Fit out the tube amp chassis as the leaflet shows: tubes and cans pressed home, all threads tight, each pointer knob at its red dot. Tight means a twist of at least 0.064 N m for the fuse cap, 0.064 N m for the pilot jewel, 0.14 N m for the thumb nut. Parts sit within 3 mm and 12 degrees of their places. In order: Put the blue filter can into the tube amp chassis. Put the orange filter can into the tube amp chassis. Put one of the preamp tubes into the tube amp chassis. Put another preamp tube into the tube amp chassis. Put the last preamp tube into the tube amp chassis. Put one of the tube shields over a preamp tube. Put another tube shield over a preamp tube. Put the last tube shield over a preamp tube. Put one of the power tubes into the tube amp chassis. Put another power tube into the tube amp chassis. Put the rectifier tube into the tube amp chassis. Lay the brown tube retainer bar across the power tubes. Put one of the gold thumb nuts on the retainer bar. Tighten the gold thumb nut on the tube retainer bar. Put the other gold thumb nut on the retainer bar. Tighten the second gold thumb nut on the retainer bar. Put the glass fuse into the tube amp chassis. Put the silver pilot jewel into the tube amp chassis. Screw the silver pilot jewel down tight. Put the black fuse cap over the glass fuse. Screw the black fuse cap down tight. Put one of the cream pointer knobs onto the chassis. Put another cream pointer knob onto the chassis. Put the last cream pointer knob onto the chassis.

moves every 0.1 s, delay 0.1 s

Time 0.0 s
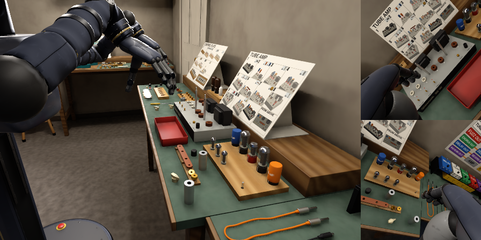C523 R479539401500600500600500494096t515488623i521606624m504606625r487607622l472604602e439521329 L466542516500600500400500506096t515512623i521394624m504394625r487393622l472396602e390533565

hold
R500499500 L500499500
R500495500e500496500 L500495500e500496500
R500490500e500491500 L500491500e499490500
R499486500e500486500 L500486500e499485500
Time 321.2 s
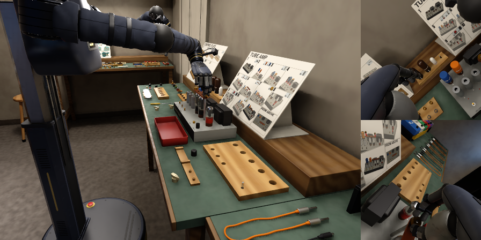C523 R526567490504599489529489405012t516532625i524559626m505559625r490543556l478542551e482510448 L494535562500600500400500494096t515512623i521394624m504394625r487393622l472396602e411514609

Rt500497500i499503500m500504500
Rt499496499i500507499m500506500r500499501l500500501
Rt498492499i500510499m500508500r500498504l501498503
R500501500501500500500t499494500i500508500r500499503l501497504
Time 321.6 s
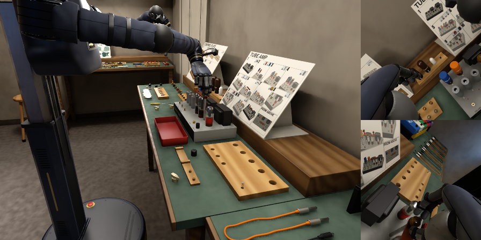C523 R526567489503599490530489405021t516528624i523564625m505564625r490543556l478542552e482510448 L494534562500600500400500494096t515512623i521394624m504394625r487393622l472396602e411514609

R500500500t499497500m501504500r500498506l500499503
Rr500499504l500500502
Rr500500504l500500502
Ri500499500r500501503
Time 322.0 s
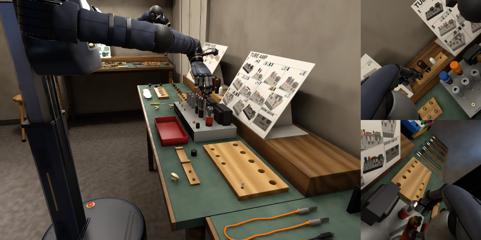C523 R526567489503599490529490405032t515523624i523570625m506570625r490541562l478540555e482510447 L494534562500600500400500494096t515512623i521394624m504394625r487393622l472396602e411513609

Rr500500502l500500502
Rr500500502l501500502
Rr500499501
Rr500499501l501500502
hold
R500500500500498500500
R500500500500483500500
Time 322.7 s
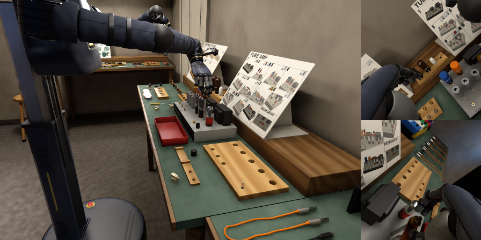C523 R526567489503599490530490405031t515523624i523570625m506570625r490540566l479539559e482510447 L494534562500600500400500494096t515512623i521394624m504394625r487393622l472396602e411513609

R500501499500464500500e513491463
R499501497500451500500e515493451
R499501497500446500500
R499501498500444500500
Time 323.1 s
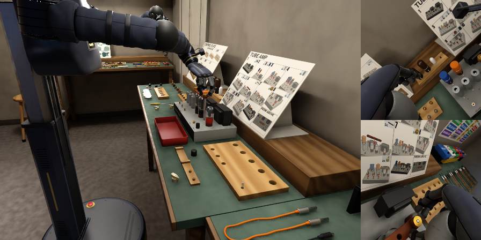C523 R526567490508599493575490435030t516524624i523570625m506570625r490540566l479539560e486508434 L494534562500600500400500494096t515512623i521394624m504394625r487393622l472396602e411514609

R500500499500444500500
R500500499500444500500e500484444
R500499499500444500500
R500499498501446500500
